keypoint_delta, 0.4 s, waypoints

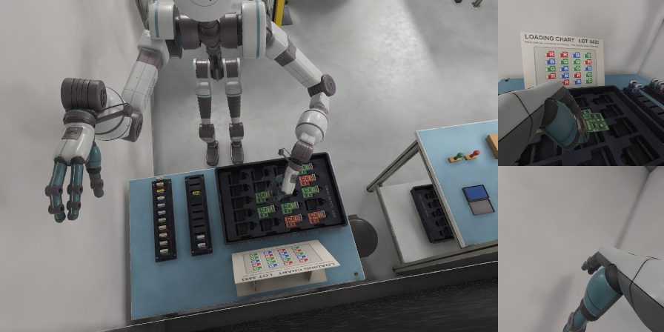R -344 677 210, 4 59 -81, 2 -81 -58, 119, tips 21 -14 152, 30 130 154, 6 130 154. L 135 1474 500, -59 80 -11, -15 2 99, 12, tips 22 -37 153, 23 -83 154, 8 -56 78. Base. Camera 1582, 2 92 40, 100 -2 0

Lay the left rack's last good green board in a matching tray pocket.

R500500499498501504499503501t500500500i500500500m500500500 L513509506501499490497500513t502484495i503516495m500500500 B500500500
